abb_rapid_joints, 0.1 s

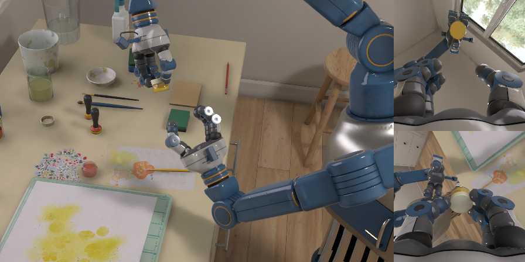R joints 32 34 -9 68 21 84 42, 466 -425 290, 9 58 -81, 10 -82 -57, 26, tips 0 -24 115, 16 24 117, -16 25 117. L joints -10 103 26 57 95 85 113, 471 -299 238, 4 -74 67, 99 -4 -11, 52, tips 0 38 116, 15 -37 117, -15 -36 118. Torso joints 179. Camera 1175 610 1142, -49 -61 -63, -80 60 5
T_ROB_R: MoveAbsJ [31.9,34.0,-9.4,68.4,20.6,84.2,41.6], vmax, fine, tool0;
T_ROB_R: g_MoveTo 26.5;
T_ROB_R: Set_thumb [0.0,-24.4,115.0];
T_ROB_R: Set_index [15.9,24.3,116.9];
T_ROB_R: Set_middle [-16.0,24.9,116.9];
T_ROB_L: MoveAbsJ [-10.5,102.9,25.8,57.3,95.1,85.0,112.8], vmax, fine, tool0;
T_ROB_L: g_MoveTo 51.7;
T_ROB_L: Set_thumb [0.0,38.0,116.0];
T_ROB_L: Set_index [14.9,-36.7,117.1];
T_ROB_L: Set_middle [-15.2,-36.0,117.8];
Set_torso [178.8];

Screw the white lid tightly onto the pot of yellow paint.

T_ROB_R: MoveAbsJ [32.3,35.7,-5.8,65.6,21.9,90.5,35.2], vmax, fine, tool0;
T_ROB_R: g_MoveTo 11.8;
T_ROB_R: Set_thumb [0.0,-6.6,105.0];
T_ROB_R: Set_index [10.9,8.3,108.9];
T_ROB_R: Set_middle [-11.8,9.3,108.8];
T_ROB_L: g_MoveTo 51.8;
T_ROB_L: Set_thumb [0.0,37.6,115.9];
T_ROB_L: Set_index [14.9,-36.8,117.0];
T_ROB_L: Set_middle [-15.2,-36.1,117.7];
